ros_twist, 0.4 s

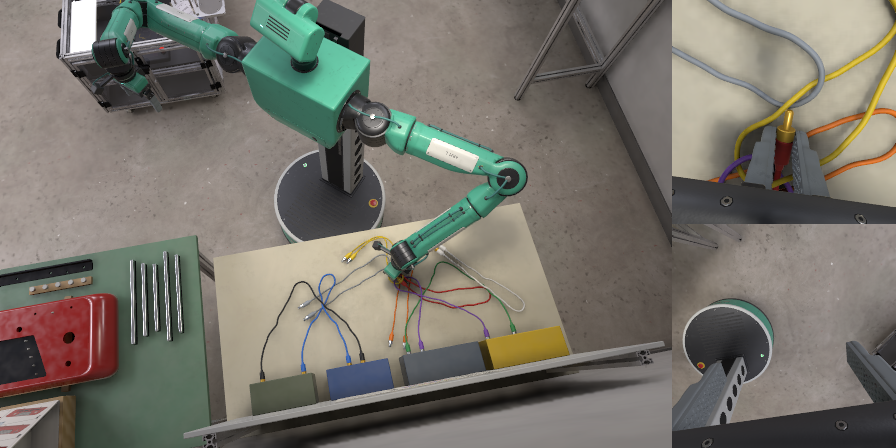R 347 -433 375, 0 0 -100, 0 -100 0, 110. L 311 502 18, 0 -4 -100, -98 17 -1, 16. Base. Camera 729 568 1546, -28 -21 -94, -53 84 -3

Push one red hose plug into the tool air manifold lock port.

right_twist: {linear: {x: 0.000, y: 0.000, z: 0.000}, angular: {x: 0.00, y: 0.00, z: 0.00}}
right_gripper: {position: 0.110}
left_twist: {linear: {x: 0.013, y: -0.006, z: 0.073}, angular: {x: 0.00, y: -0.01, z: 0.04}}
left_gripper: {position: 0.008}
cmd_vel: {linear: {x: 0.000, y: 0.000}, angular: {z: 0.000}}
